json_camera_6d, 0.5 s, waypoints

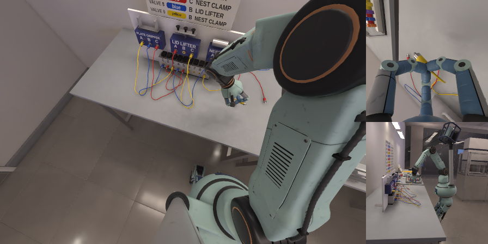R 286 -106 624, 62 40 67, -64 -25 73, 1, tips 0 -8 130, 9 2 133, -8 3 133. Base. Head 18 68. Camera 661, 0 -37 -93
{"arm": {"position": [0.286, -0.106, 0.624], "rotation": [-0.456, 0.885, -0.099, -0.635, -0.246, 0.732], "gripper": 0.001, "thumb": [0.000, -0.008, 0.130], "index": [0.009, 0.002, 0.133], "middle": [-0.008, 0.003, 0.133]}, "base": [0.000, 0.000, 0.000], "head": [0.319, 1.189]}

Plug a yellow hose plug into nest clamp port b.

{"arm": {"position": [0.247, -0.136, 0.612], "rotation": [0.087, 0.985, -0.151, -0.769, 0.162, 0.618], "gripper": 0.000, "thumb": [0.000, -0.002, 0.126], "index": [-0.006, -0.003, 0.122], "middle": [0.006, -0.003, 0.122]}, "base": [0.000, 0.000, 0.000], "head": [0.316, 1.189]}
